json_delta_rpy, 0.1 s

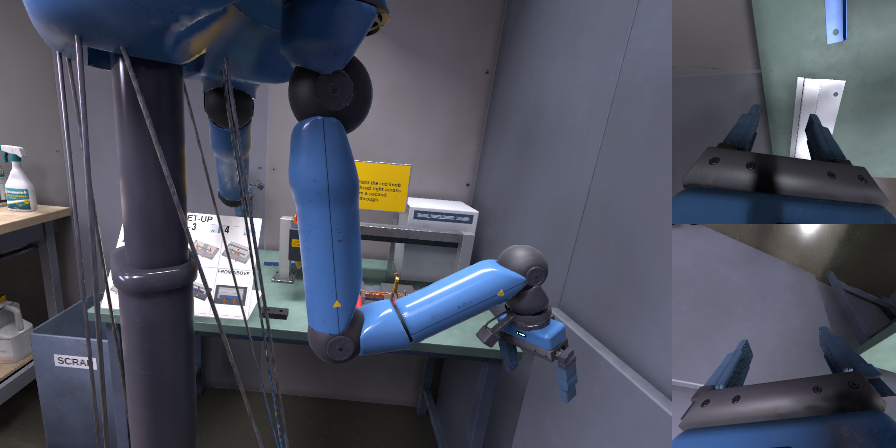R 442 -413 134, 31 -17 -94, 12 98 -14, 94. L 319 753 167, 16 0 -99, -78 -61 -13, 64. Base. Camera -191 -634 528, 56 79 -25, 82 -56 8

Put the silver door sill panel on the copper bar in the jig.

{"left": {"position": {"x": -16.8, "y": 4.9, "z": -17.1}, "rotation": {"roll": -0.4, "pitch": 1.9, "yaw": 1.5}}}
